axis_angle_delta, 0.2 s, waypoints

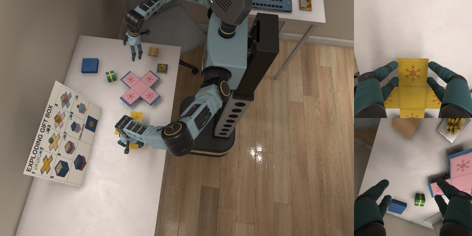R 500 -92 930, 18 8 -98, -57 82 -3, 94, tips 19 -55 131, 19 55 131, -19 55 131, -19 -55 131. L 418 393 861, -1 3 -100, 100 5 0, 59, tips 19 37 131, 19 -37 131, -19 -38 131, -19 38 131. Base. Camera 185 734 2118, 2 -37 -93, -99 -12 2

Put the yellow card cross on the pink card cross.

right position: 0.0 0.0 0.0; gripper: 9.4; thumb: -0.1 0.0 0.0; index: 0.0 0.1 0.0; ring: 0.0 0.0 0.0
left position: 0.0 -0.2 0.0; rotation: -0.14 0.14 -0.98 0.3; gripper: 5.9; index: 0.0 0.0 0.0; middle: 0.0 0.2 0.0; ring: 0.0 -0.2 0.0
base: 0.0 0.0 0.0
